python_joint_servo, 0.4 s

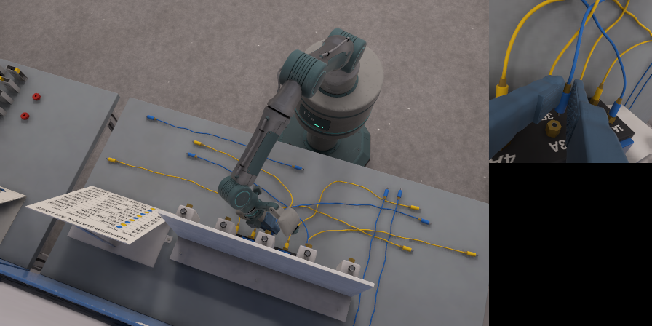R joints -4 45 72 32 71 -28, 675 164 86, -10 49 -86, -29 82 50, 9. Torso joints 50. Base. Camera 946 328 1437, -27 -26 -93, -60 80 -5
arm.servo_j([-0.061, 0.784, 1.252, 0.557, 1.236, -0.482])
arm.gripper.move(0.009)
torso.move(0.050)
base.move(0.000, 0.000, 0.000)

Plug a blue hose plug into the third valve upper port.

arm.servo_j([-0.065, 0.818, 1.182, 0.551, 1.265, -0.459])
arm.gripper.move(0.000)
